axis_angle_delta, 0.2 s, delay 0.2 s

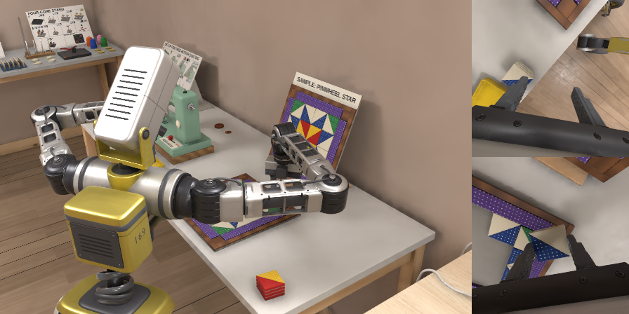R 406 -304 856, 0 -1 -100, 6 -100 1, 55. L 369 180 902, 0 0 -100, -99 17 0, 74. Base. Camera -831 -671 1658, 82 35 -46, 37 -93 -4

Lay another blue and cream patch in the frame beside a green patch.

right position: 4.0 11.0 -2.2; rotation: 0.00 -0.01 -1.00 34.8; gripper: 4.9
left position: 0.0 0.0 0.0
base: 0.0 0.0 0.0
